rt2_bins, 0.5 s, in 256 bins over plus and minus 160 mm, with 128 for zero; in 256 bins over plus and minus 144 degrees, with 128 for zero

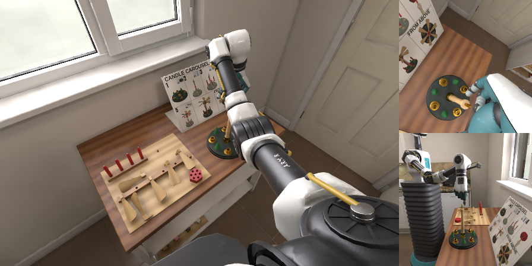R 561 -431 1069, 1 46 -89, 5 -89 -46, 47, tips 15 5 125, 15 92 126, 6 43 75, -10 40 66, -21 39 59. Base. Head -28 49. Camera 61 -43 1560, 58 -31 -75, -47 -88 0

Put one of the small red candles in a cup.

0 176 204 143 121 119 154 197 128 137 128 128 117 128 128 128 128 128 128 128 128 128 128 128 128 128 128 128
